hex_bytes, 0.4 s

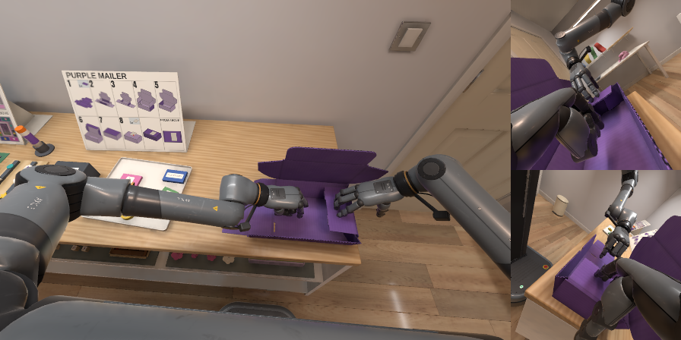R 302 583 277, -2 100 1, -100 -2 9, 96, tips 17 -13 122, 29 102 125, 6 108 125, -18 107 121. L 128 607 285, 46 89 3, -89 46 -5, 0, tips 23 -44 80, 24 -48 124, 6 -44 75, -13 -40 67. Base. Camera 1504, 0 81 59, 100 0 0

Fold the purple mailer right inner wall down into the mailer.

800800800800800800009800800800800800800800800800800800800B1871371F7D67526B5FFF8008008008008107F1800800800800800800800800800
